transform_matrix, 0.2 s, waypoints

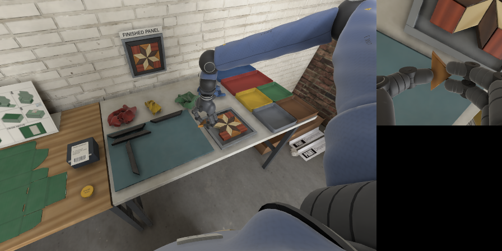R 679 -302 875, 0 0 -100, -85 -53 0, 18, tips 0 -21 159, 15 19 160, -15 19 160. Camera 132 -32 1531, 63 -21 -74, -31 -95 0
matrix: 0.531 -0.847 -0.004 0.679 -0.847 -0.531 0.004 -0.302 -0.005 0.001 -1.000 0.875; gripper: 0.018; thumb: 0.000 -0.021 0.159; index: 0.015 0.019 0.160; middle: -0.015 0.019 0.160

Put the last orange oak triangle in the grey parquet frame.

matrix: 0.801 -0.599 -0.001 0.673 -0.599 -0.801 0.002 -0.327 -0.002 -0.001 -1.000 0.874; gripper: 0.003; thumb: 0.000 -0.006 0.150; index: 0.015 0.007 0.154; middle: -0.015 0.007 0.154
